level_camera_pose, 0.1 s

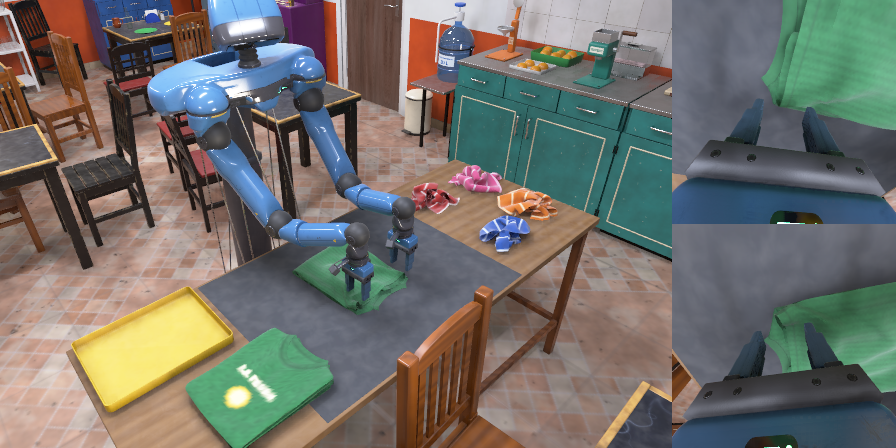R 33 1096 1238, 0 100 0, -71 0 70, 56. L 189 1101 1386, 0 100 0, -71 0 70, 56. Base. Camera 1981, -2 56 83, 100 3 0
R508774559500600500429500570056 L547775596500600500429500570056 B500500500

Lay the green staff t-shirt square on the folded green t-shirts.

R508775559499600502430498572060 L547776597500600503427498568056
